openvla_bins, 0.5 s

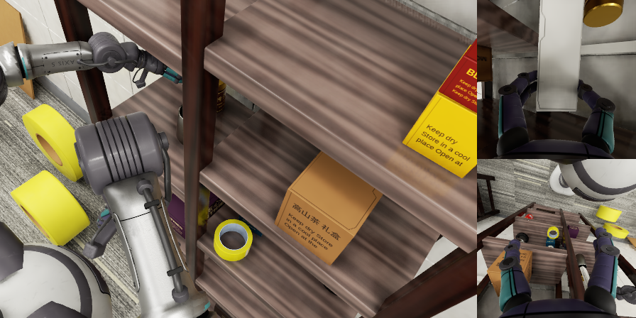R -120 92 488, -10 57 82, -92 -37 14, 83, tips 0 -50 96, 8 49 97, -8 49 97. L -115 -197 871, 79 3 61, -34 -80 49, 38, tips 0 26 95, 8 -23 97, -8 -24 96. Camera 705, 10 -57 -82

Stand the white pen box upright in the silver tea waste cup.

128 128 128 128 128 128 255 128 128 128 128 128 128 128 128 128 130 135 143 127 127 129 70 128 128 128 128 128 128 128 128 128
